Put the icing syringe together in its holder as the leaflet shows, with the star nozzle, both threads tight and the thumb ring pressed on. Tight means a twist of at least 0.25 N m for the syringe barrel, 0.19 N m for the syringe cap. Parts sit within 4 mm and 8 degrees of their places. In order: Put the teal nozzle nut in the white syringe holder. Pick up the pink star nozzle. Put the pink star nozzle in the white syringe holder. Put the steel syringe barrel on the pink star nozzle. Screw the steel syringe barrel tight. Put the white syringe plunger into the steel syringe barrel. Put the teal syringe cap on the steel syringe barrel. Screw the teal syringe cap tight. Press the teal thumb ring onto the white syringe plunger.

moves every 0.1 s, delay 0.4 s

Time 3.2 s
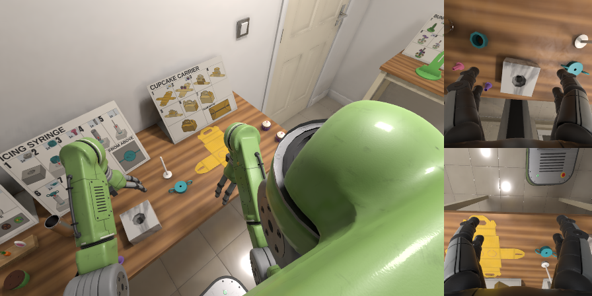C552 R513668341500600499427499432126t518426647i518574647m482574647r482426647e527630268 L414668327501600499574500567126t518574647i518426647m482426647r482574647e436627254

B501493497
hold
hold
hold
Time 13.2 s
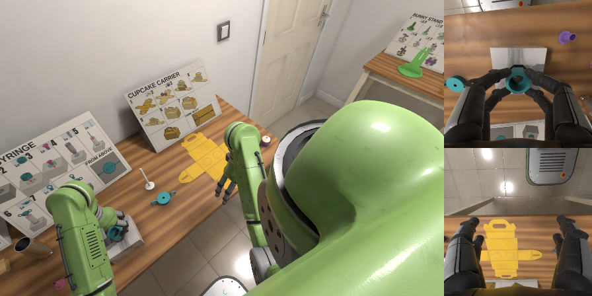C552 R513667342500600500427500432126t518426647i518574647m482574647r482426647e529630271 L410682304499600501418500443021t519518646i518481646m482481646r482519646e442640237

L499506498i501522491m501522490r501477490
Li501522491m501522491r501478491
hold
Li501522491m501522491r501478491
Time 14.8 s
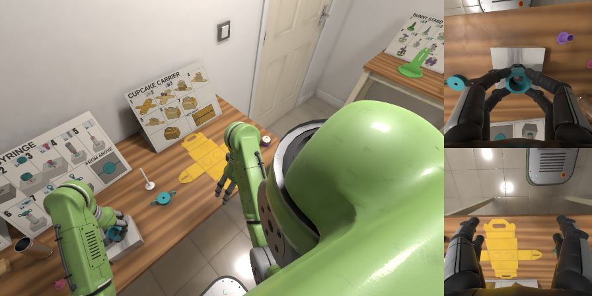C552 R513667341500600500427500432126t518426647i518574647m482574647r482426647e529630271 L410679303499600501419500442020t519518645i518481646m482481646r482519645e442640237

Lt499485494i502522491m502522491r502478491
Li502522491m502522491r502478491
Li502522491m502522491r502478491
L500504499i502522491m502522491r502478491
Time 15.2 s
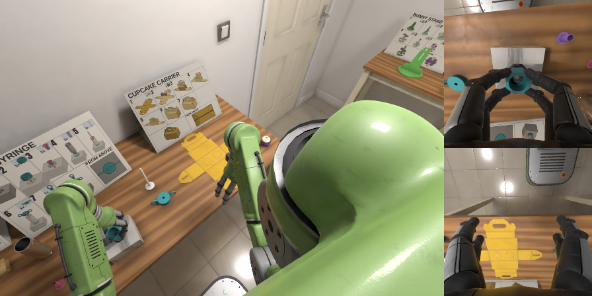C552 R513667342500600500427500432126t518426647i518574647m482574647r482426647e529630271 L410680303499600501419500442021t519518646i518482646m482481646r482519646e442640237

L500508500500501500500i502522491m502522491r502478491
L500510500i502522491m502522491r502478491
L501510499i502522491m502522491r502478491
L501509498i502522491m502522491r502478491
L501508498i502522491m502522491r502478491
L501507499i502522491m502522491r502478491
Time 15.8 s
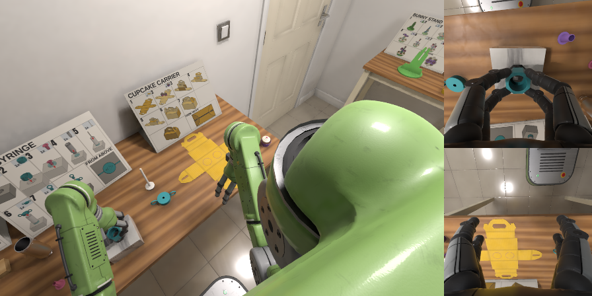C552 R513667342500600500427500432126t518426647i518574647m482574647r482426647e529630271 L410681303499600501419500442021t519518646i518482646m482481646r482519646e442640237

L501506499i502522491m502522491r502478491
L501504499i502522491m502522491r502478491
Li502522491m502522491r502478491
Li502522491m502522491r502478491
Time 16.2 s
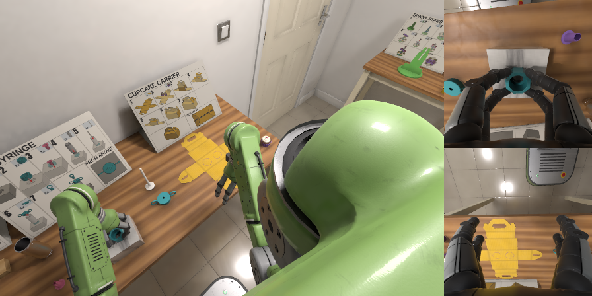C552 R513667341500600500427500432126t518426647i518574647m482574647r482426647e529630271 L411685303499600501418500443021t519518646i518482646m482481646r482519646e442641236

Li502522491m502522491r502478491
Li502522491m502522491r502478491
L500500499i502522491m502522491r502478491
Li502522491m502522491r502478491
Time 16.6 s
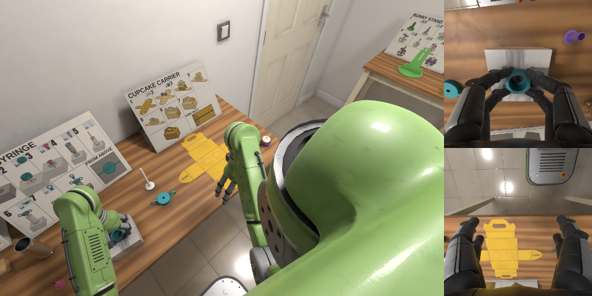C552 R513667341500600500427500432126t518426647i518574647m482574647r482426647e529630271 L411687303499600501418500443020t519518646i518482646m482481646r482519646e443641236

L500500499i502522491m502522491r502478491
Lt499489496i502517494m502517494r502483494
Lt500496498i501506498m501506498r501494498
L500499499t500501500i500499500m500499500r500501500
Lt500501500i500499500m500499500r500501500
L500498498t500502500i500499500m500498500r500501500
L500494499t500502500i500498500m500498500r500502500
L500490499t499506500i500494500m500494500r500505500
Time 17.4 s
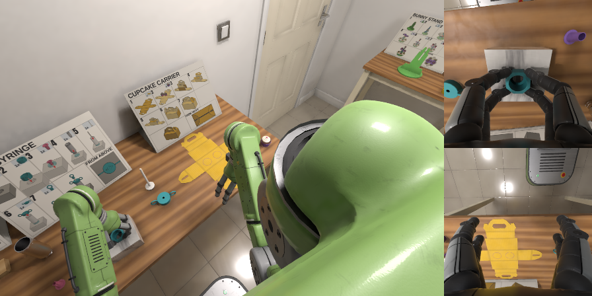C552 R513667342500600500427500432126t518426647i518574647m482574647r482426647e529630271 L411687303499600501418500443022t519519646i518481646m482481646r482520646e442641236

L501483500t499512500i500488500m500488500r500512500
L500476500m500490500r500510500
L500474500t500505500i500494500m500495500r500506500
L499475500i500499500
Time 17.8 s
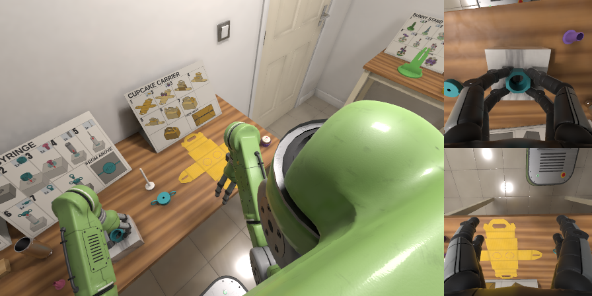C552 R513667342500600500427500432126t518426647i518574647m482574647r482426647e529630271 L410686303499600501418500443028t519522646i518478646m482478646r482522646e442641236

L499476500
L500478499
L501480498
L502487498
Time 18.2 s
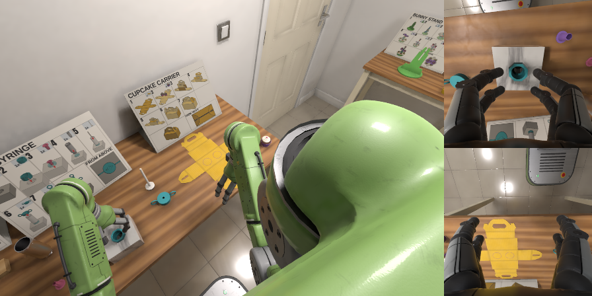C552 R513667342500600500427500432126t518426647i518574647m482574647r482426647e529630271 L410677304499600502418500443049t519532646i518468646m482468646r482532646e441640238

hold
hold
hold
hold
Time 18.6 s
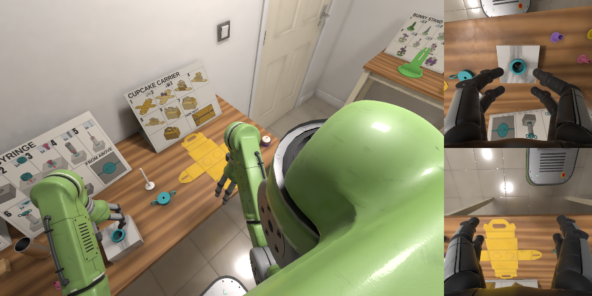C552 R513667342500600500427500432126t518426647i518574647m482574647r482426647e529630271 L410668304499600501418500443048t519532646i518468646m482468646r482532646e441633239

L495501494500494500500t500499500i500502500m500502500r500498500
L490503489500486500500i500503500m500503500r500497500e499502494
L482506482500477500500t500493499i500511498m500511498r500489498e498502490
Re500501500 L475508477500469501500t500500501i500501500m500500501r500500501e496500486
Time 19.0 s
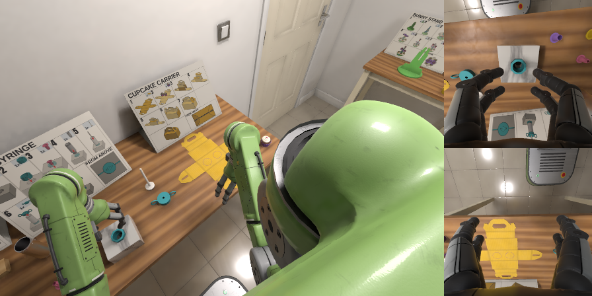C552 R513667342500600500427500432126t518426647i518574647m482574647r482426647e529630271 L411668304499600501418500443048t519532646i518468646m482468646r482532646e441632239

L469509472500463500500t500494499i500509498m500509498r500491498
L466509470501459500500t500501501i500496501m500497501r500503501
L465511471500458501500
L466513472500457501500
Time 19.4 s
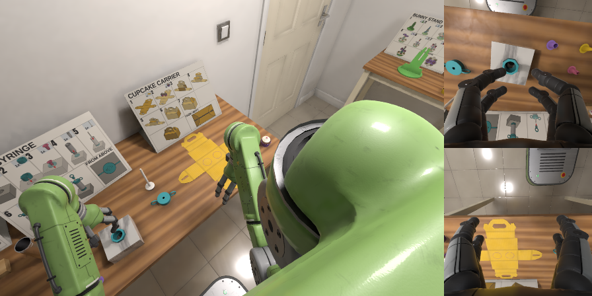C552 R513668341500600500427500432126t518426647i518574647m482574647r482426647e529630271 L405670299499600501434500425038t519528646i518474645m482474645r482526645e440633236

L466513473500457500500
L466513472500458500500
L466511471499459500500m500499500
L469511472499461501500
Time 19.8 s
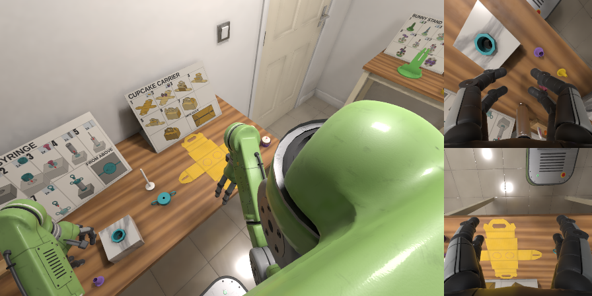C552 R513668342500600500427500432126t518426647i518574647m482574647r482426647e529631271 L391675287499600500487500401040t519529647i518472646m482473646r482528646e438636231

L477517480500471501500
L487525489500484501500
L495525495500493501500
L500520498
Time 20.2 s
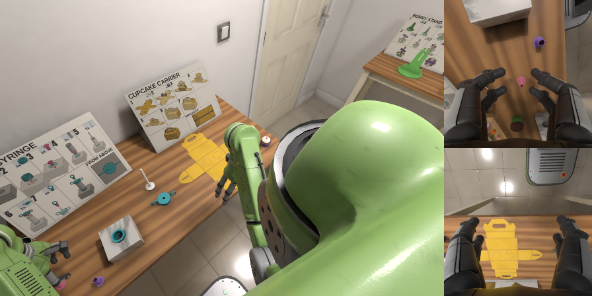C552 R513668342500600500427500432126t518426647i518574647m482574647r482426647e529631271 L377680276499600499546500411042t519529647i518471646m482471646r482529646e433639228

L502510500
hold
hold
hold
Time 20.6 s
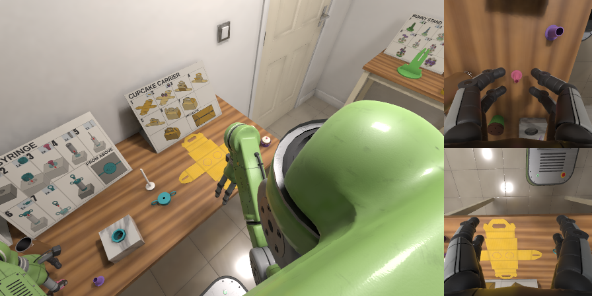C552 R513668342500600500427500432126t518426647i518574647m482574647r482426647e530631271 L372690272499600499565500424042t519529647i518471646m482471646r482529646e432641226

hold
L499507500t500494500i500504500m500505500r500495500
L498514501
L499517501i500504500m500505500r500495500
L500515500t500498500
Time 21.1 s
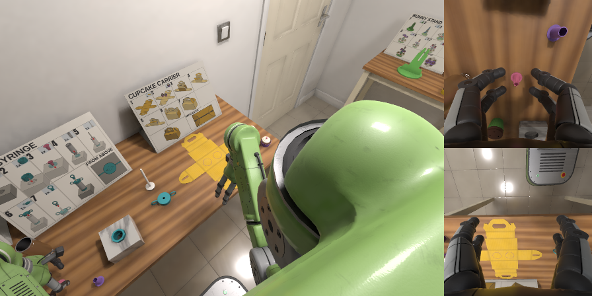C552 R513668342500600500427500432126t518426647i518574647m482574647r482426647e529631271 L372692272499600499564500424042t519529647i518471646m482471646r482529646e432641226

L500509499t500494498i500508498m500507498r500492498
L500503499t500497500i500502500m500502500r500498500
Lt500496501i500503501m500504501r500496501
L501500500t500497501i500502501r500497501
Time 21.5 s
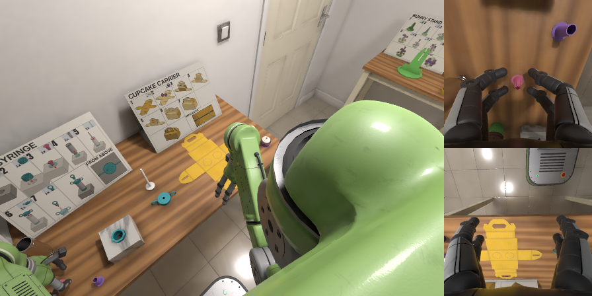C552 R513668342500600500427500432126t518426647i518574647m482574647r482426647e529631271 L371697272499600499564500423033t519523647i518475646m482476646r482524646e432641226

Lt500495500i500504500m500504500r500496500
Lt500494500i500505500m500506500r500495500
Lt500494500i500505500m500506500r500495500
Lt500494500i500504500m500505500r500495500
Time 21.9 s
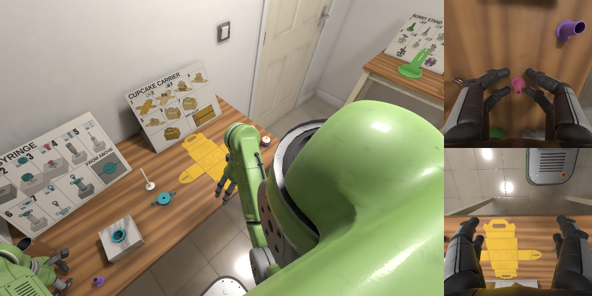C552 R513668342500600500427500432126t518426647i518574647m482574647r482426647e529631271 L371699272499600499564500424025t519519647i518478646m482480646r482520646e432642226

Lt500494500i500505500m500506500r500495500
Lt500494499i500505500m500501499r500500499
L500500499i500505500r500500499
Lt500498500i500505500
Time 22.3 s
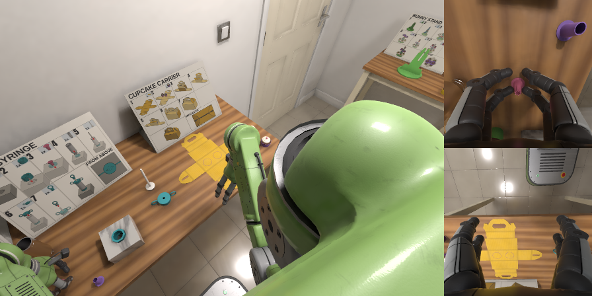C552 R513668342500600500427500432126t518426647i518574647m482574647r482426647e529631271 L371699272499600499564500423013t519512647i518484646m482485647r482515647e432642226

Li500505500
Li500505500
Lt500498499i500503499m500503499r500497499
Lt500494497i500507496m500508497r500492497
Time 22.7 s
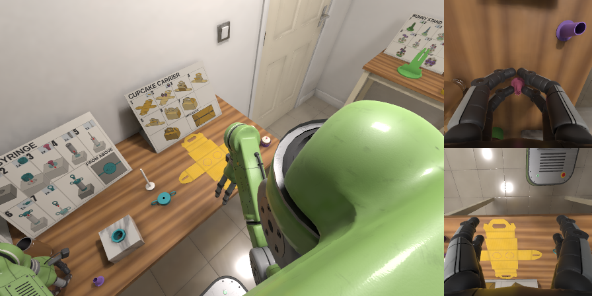C552 R513668342500600500427500432126t518426647i518574647m482574647r482426647e529631271 L371699272499600499564500423000t519505646i518489647m482486647r482514647e432642226

Lt500493496i500509495m500510496r500490496
hold
Lr500491497
Lt500494498
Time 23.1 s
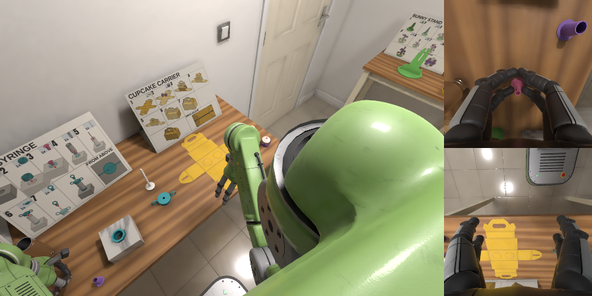C552 R513668342500600500427500432126t518426647i518574647m482574647r482426647e529631271 L371699272499600499564500423000t519505647i518492647m482486647r482514647e432642226

hold
hold
hold
L501493499
R502500500t500503500i500498500m500498500r500502500 L501485499t500492496i500512494m500512495r500488495
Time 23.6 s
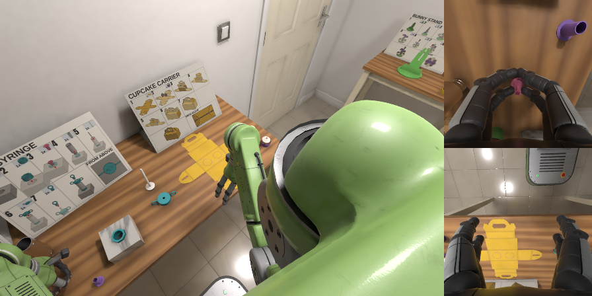C552 R513668342500600500427500432126t518426647i518574647m482574647r482426647e529631271 L371699272499600499564500423000t519504646i518492646m482487646r482513646e432642226

R506499506503497497500t500508500i500492500m500492500r500508500 L501477500r500487495
R511499515507493494500t500512500i500488500m500488500r500512500e500503502 L501472500m500513495
R516498526512488489500t500510500i500489500m500489500r500511500e499505504 L500467499i500512494
R520495536516484486500t500507500i500489500m500489500r500510500 L501467498
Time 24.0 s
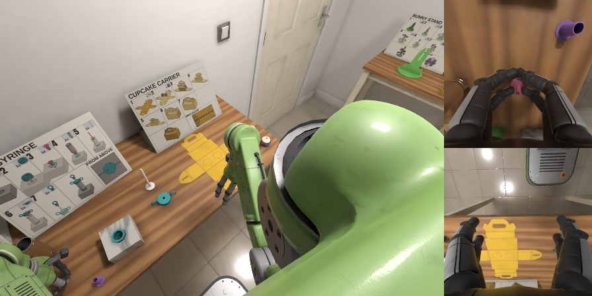C552 R513668342500600500427500432126t518426647i518574647m482574647r482426647e529631271 L371698272499600499564500423000t519504646i518492646m482487646r482513646e432642226

R522488548520480482500t500505500i500489500m500489500r500511500 L501474499
R521479556523478480500t500505500i500489500m500489500r500511500 L499482500500501500500
R514470560525477479500t500506500i500489500m500489500r500511500 L492490498499505504500
R507464558526478479500t500507499i500489495m500489495r500511495 L482494495497510509500
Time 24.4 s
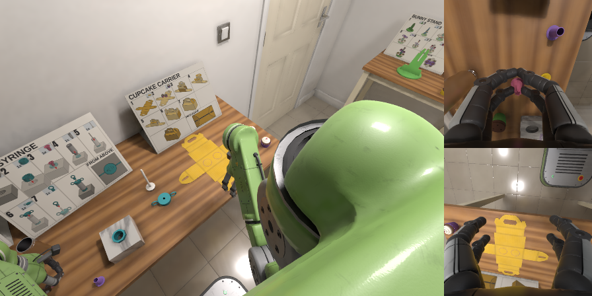C552 R518669348508599509434512426107t518438647i518562647m482562647r482438647e529633272 L371688272498600499564501423000t519504646i518492646m482487646r482513646e431640226

R500457556527478479500t500508500i500489491m500489491r500511491 L468493494496518515500
R494453554527478479500t500509499i500488485m500488485r500512485 L455488495495524520500
R487448551527478479500t500509495i500489488m500489488r500511488 L444480497492529526500
R480444547528479480500t500509491i500497493m500497493r500504493 L438472500489532530500
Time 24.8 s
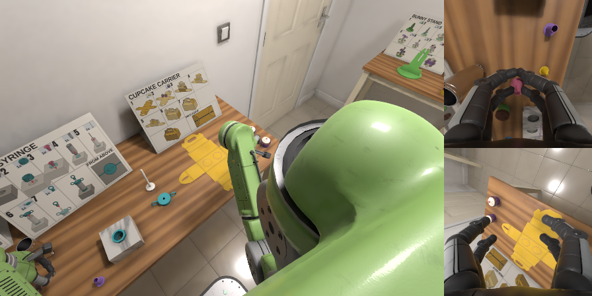C552 R526659375527584547471554421084t518447647i518546647m482546647r482453647e528637276 L368680272494600499561503421000t519504646i518492646m482487646r482513646e430639227

R476440540529479480500t500509489i500497498m500497498r500503498 L441464504487533532500
R474438533529479480500t500511489r500502499 L447458507486532533500
R468436523529480481500t500509497i500495499m500495499r500505499 L454453511485531534500
R462435514529480481500t500507502i500485494m500485494r500515494 L460450514483529535500
